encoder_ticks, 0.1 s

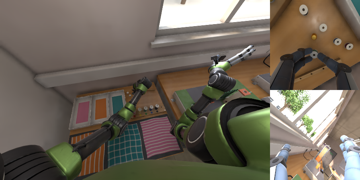R joints 48 13 136 15 -71 30, 463 -636 487, 49 -79 36, -68 -10 72, 126, tips 0 -75 146, 12 74 147, -12 74 147. L joints -42 32 69 -40 -96 -100, 560 -118 44, 0 -1 -100, 72 70 0, 11, tips 0 14 144, 12 -14 146, -12 -13 145. Torso joints 599. Base. Head -10 55. Camera 105 -15 791, 56 -10 -82, -17 -98 0
2591,2201,3599,2215,1236,2384,126,0,-75,146,12,74,147,-12,74,147,1570,2414,2831,1594,958,915,11,0,14,144,12,-14,146,-12,-13,145,599,0,0,2048,1934,2674

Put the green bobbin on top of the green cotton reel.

2591,2201,3599,2215,1236,2384,126,0,-75,146,12,74,147,-12,74,147,1570,2415,2837,1594,953,910,0,0,9,142,12,-9,144,-12,-9,144,599,0,0,2048,1935,2674
